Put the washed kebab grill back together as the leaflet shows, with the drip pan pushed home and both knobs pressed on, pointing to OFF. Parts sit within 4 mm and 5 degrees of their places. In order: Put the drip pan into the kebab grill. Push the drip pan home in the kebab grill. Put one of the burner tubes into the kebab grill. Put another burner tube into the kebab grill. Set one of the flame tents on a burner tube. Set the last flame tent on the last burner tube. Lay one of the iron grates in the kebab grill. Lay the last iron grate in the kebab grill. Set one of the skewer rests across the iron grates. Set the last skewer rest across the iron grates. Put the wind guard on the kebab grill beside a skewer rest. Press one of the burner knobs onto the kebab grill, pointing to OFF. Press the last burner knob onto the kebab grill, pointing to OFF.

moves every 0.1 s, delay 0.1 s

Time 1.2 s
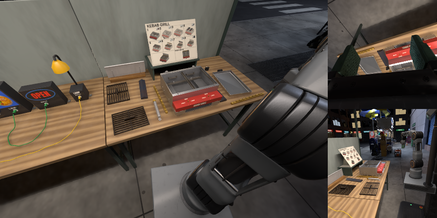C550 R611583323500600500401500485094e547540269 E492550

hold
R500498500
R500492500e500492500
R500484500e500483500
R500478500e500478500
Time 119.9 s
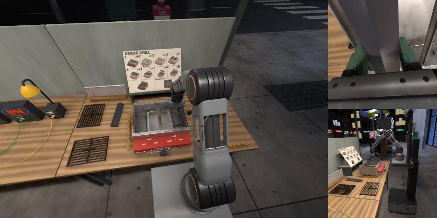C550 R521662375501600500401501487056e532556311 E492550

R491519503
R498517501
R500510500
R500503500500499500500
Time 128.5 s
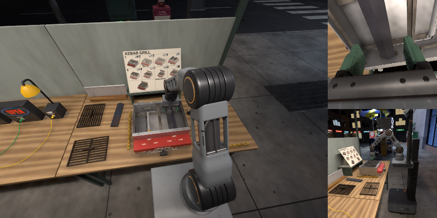C550 R513654371500600500400500493072e530553306 E492550

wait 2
B500500503
B500500510
B500500518
R500500500500501500500 B500500525
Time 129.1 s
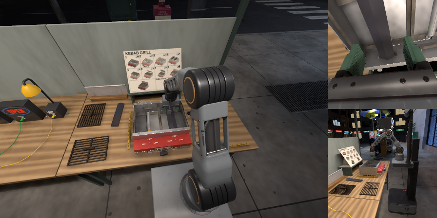C550 R513654371500600500400500493072e530553306 E492550

R499500500 B500500532
R499500500500500500500 B500500538
B500500544
B500500550
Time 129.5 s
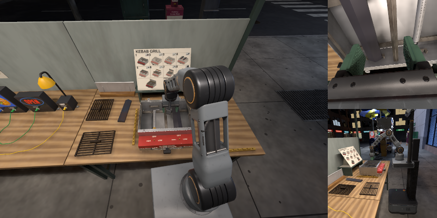C550 R513654371500600500400500494072e530553306 E492550

B500500556
R499500500 B500500561
B500500566
B500500571
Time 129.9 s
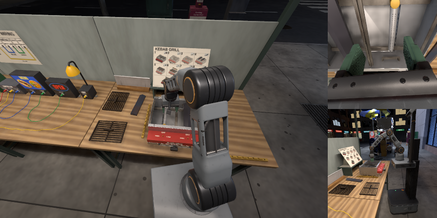C550 R513654371500600500400500493072e530553306 E492550

B500500574
B500500578
B500500581
B500500584
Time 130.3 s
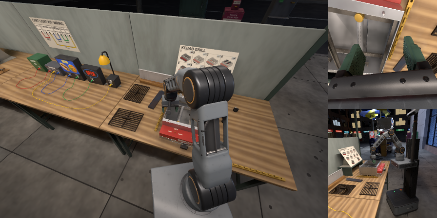C550 R513654371500600500400500493072e529553306 E492550

B500500586
B500500586
B500500587
B500500587
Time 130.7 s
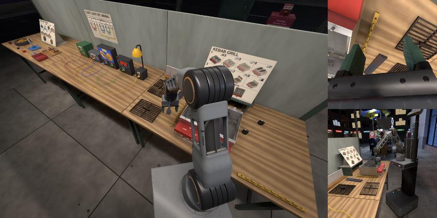C550 R513654371500600500400500493072e528553305 E492550

B500500587
B500500584
B500500584
B500500581
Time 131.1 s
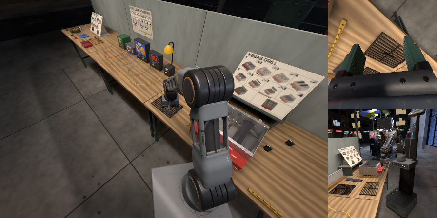C550 R513654371500600500400500493072e529553306 E492550

B500500577
B500500573
B500500569
B500500565
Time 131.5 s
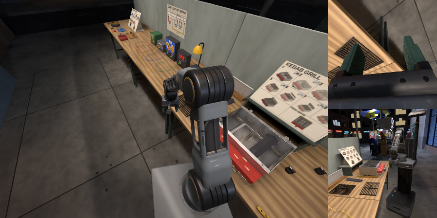C550 R513654371500600500400500493072e528553305 E492550

B500500560
B500500555
B500500548
B500500541
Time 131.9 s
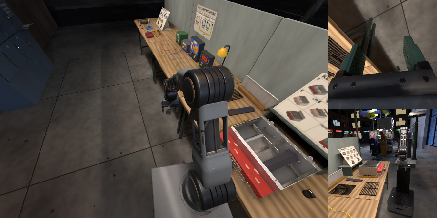C550 R513654371500600500400500493072e530553306 E492550

R501500500 B500500535
B500500529
B500500523
B500500515
